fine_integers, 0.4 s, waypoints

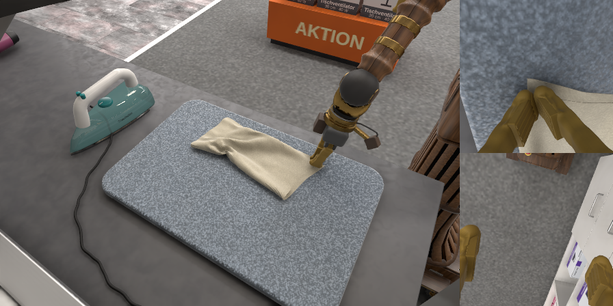R 364 24 1151, 0 0 -100, 0 100 0, 100. L 382 524 950, 16 19 -97, -29 95 13, 0. Camera 281 1039 1532, 38 -55 -75, -84 -54 -3
36371,2424,115108,6,31406,-78,10000,38158,52405,94963,-4143,29153,2420,0

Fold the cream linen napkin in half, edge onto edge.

36367,2413,115124,8,31396,-59,10000,39069,56011,99261,-6640,29431,1565,3600
